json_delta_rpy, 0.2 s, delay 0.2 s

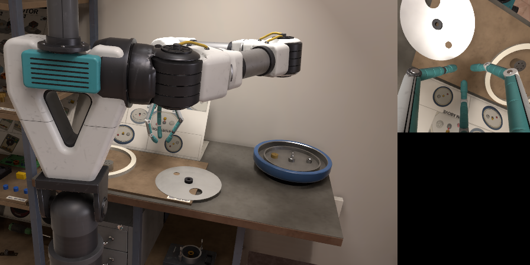R 456 -147 123, 0 0 -100, 23 97 0, 32, tips 0 -22 200, 20 11 199, -19 12 199. Base. Camera -708 -255 633, 92 -1 -38, 2 -100 8

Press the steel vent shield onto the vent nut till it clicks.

{"arm": {"position": {"x": -10.0, "y": 46.9, "z": -1.8}, "rotation": {"roll": 0.3, "pitch": 0.2, "yaw": 7.2}, "grip": 0.18}}
